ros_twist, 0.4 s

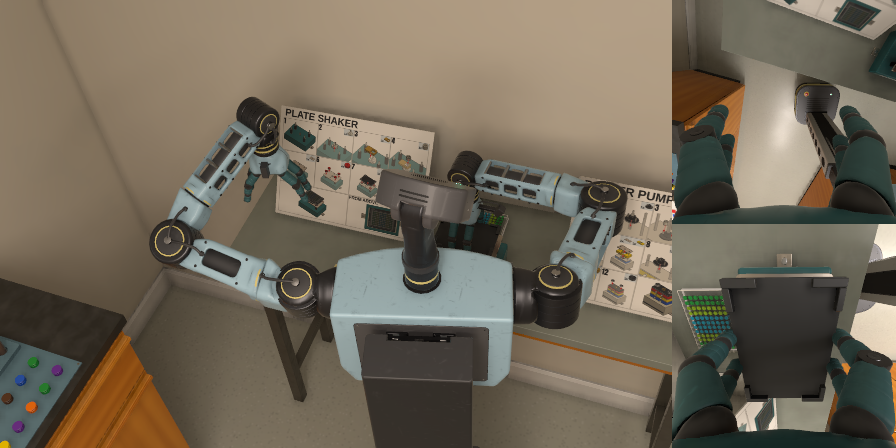R 449 -70 118, -1 0 -100, -96 26 1, 96, tips 19 -55 132, 19 57 132, -19 57 132, -19 -55 132. L 379 347 344, 0 0 -100, 0 -100 0, 112, tips 19 66 131, 19 -66 131, -19 -66 131, -19 66 131. Base. Camera -830 -96 1638, 64 17 -75, 12 -99 -12

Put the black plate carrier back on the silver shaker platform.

right_twist: {linear: {x: 0.000, y: -0.002, z: -0.018}, angular: {x: 0.00, y: 0.00, z: 0.00}}
right_gripper: {position: 0.081}
right_thumb: {thumb_x: 0.000, thumb_y: 0.000, thumb_z: 0.000}
right_index: {index_x: 0.000, index_y: 0.000, index_z: 0.000}
right_middle: {middle_x: 0.000, middle_y: 0.000, middle_z: 0.000}
right_ring: {ring_x: 0.000, ring_y: 0.000, ring_z: 0.000}
left_twist: {linear: {x: 0.000, y: 0.000, z: 0.000}, angular: {x: 0.00, y: 0.00, z: 0.00}}
left_gripper: {position: 0.112}
left_thumb: {thumb_x: 0.000, thumb_y: 0.000, thumb_z: 0.000}
left_index: {index_x: 0.000, index_y: 0.000, index_z: 0.000}
left_middle: {middle_x: 0.000, middle_y: 0.000, middle_z: 0.000}
left_ring: {ring_x: 0.000, ring_y: 0.000, ring_z: 0.000}
cmd_vel: {linear: {x: 0.000, y: 0.000}, angular: {z: 0.000}}
